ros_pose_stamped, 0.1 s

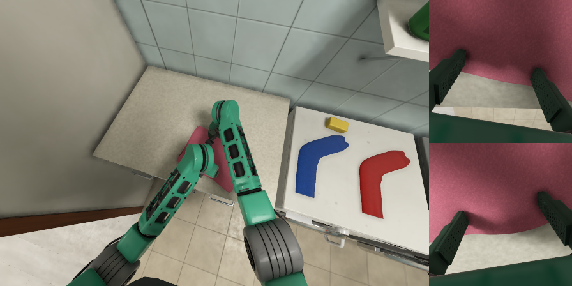R 512 55 879, -5 1 -100, 23 97 0, 101. L 368 87 878, 6 -2 -100, -23 -97 0, 95. Base. Camera 254 15 1542, 35 10 -93, 27 -96 0
right_pose: {position: {x: 0.5121, y: 0.0546, z: 0.8791}, orientation: {x: -0.118, y: -0.993, z: -0.004, w: 0.027}}
right_gripper: {position: 0.1015}
left_pose: {position: {x: 0.3681, y: 0.0875, z: 0.8778}, orientation: {x: 0.993, y: -0.117, z: 0.029, w: 0.005}}
left_gripper: {position: 0.0946}
base: {forward: 0.0000, left: 0.0000, turn_left: 0.000}

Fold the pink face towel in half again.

right_pose: {position: {x: 0.5109, y: 0.0538, z: 0.8733}, orientation: {x: -0.118, y: -0.993, z: -0.004, w: 0.027}}
right_gripper: {position: 0.1024}
left_pose: {position: {x: 0.3665, y: 0.0888, z: 0.8739}, orientation: {x: 0.993, y: -0.116, z: 0.025, w: 0.003}}
left_gripper: {position: 0.0847}
base: {forward: 0.0001, left: -0.0002, turn_left: 0.000}
